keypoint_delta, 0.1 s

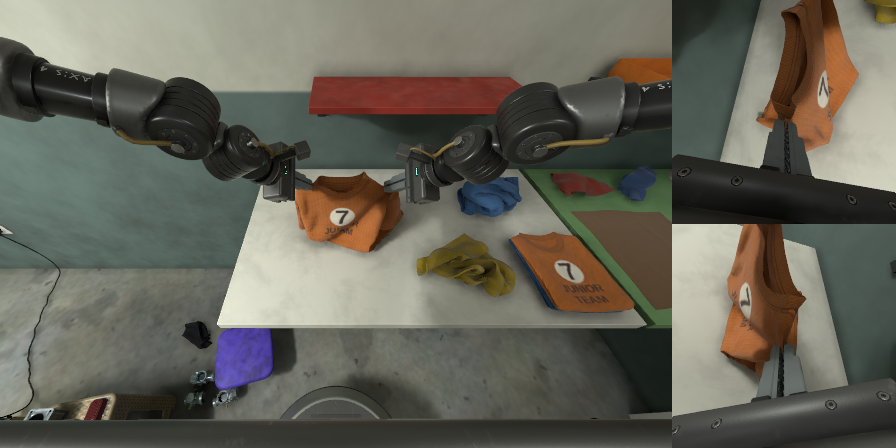R 129 370 444, -47 72 51, -1 -58 82, 3. L -71 369 450, 46 72 52, 1 58 -82, 3. Base. Head 0 49. Camera 1393, 0 75 66, 100 0 0

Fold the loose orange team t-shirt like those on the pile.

R500500500500498504500503496 L500500500500498504500503496 B496500500
